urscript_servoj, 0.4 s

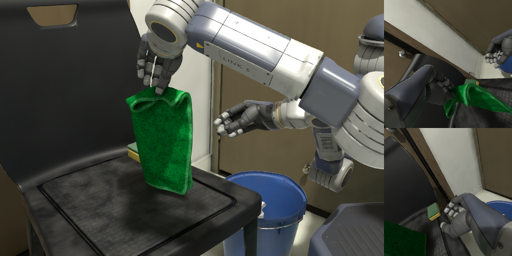R joints -29 29 -16 110 -65 -108 118, 498 -115 563, 88 0 -47, 0 -100 0, 26, tips 15 26 124, 21 68 125, 4 67 125, -13 68 122, -28 70 110. L joints 13 101 -70 38 128 -74 -71, 635 -23 696, 25 -35 -90, 9 94 -34, 2, tips 15 -34 125, 24 -51 126, 4 -50 126, -13 -47 122, -27 -49 110. Torso joints 68. Camera 626 703 904, -7 -92 -38, -100 7 0
servoj([-0.5120, 0.4988, -0.2819, 1.9222, -1.1332, -1.8789, 2.0568]) # right
rq_move(186) # right
set_thumb([0.015, 0.026, 0.124]) # right
set_index([0.021, 0.068, 0.125]) # right
set_middle([0.004, 0.067, 0.125]) # right
set_ring([-0.013, 0.068, 0.122]) # right
set_little([-0.028, 0.070, 0.110]) # right
servoj([0.2244, 1.7648, -1.2180, 0.6679, 2.2254, -1.2928, -1.2325]) # left
rq_move(251) # left
set_thumb([0.015, -0.034, 0.125]) # left
set_index([0.024, -0.051, 0.126]) # left
set_middle([0.004, -0.050, 0.126]) # left
set_ring([-0.013, -0.047, 0.122]) # left
set_little([-0.027, -0.049, 0.110]) # left
set_torso([0.068])

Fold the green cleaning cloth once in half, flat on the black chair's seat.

rq_move(185) # right
set_index([0.021, 0.067, 0.125]) # right
servoj([0.1600, 1.8168, -1.1841, 0.6652, 2.2254, -1.2365, -1.1362]) # left
rq_move(255) # left
set_thumb([0.016, -0.054, 0.119]) # left
set_index([0.020, -0.039, 0.121]) # left
set_middle([0.004, -0.044, 0.123]) # left
set_little([-0.027, -0.049, 0.109]) # left
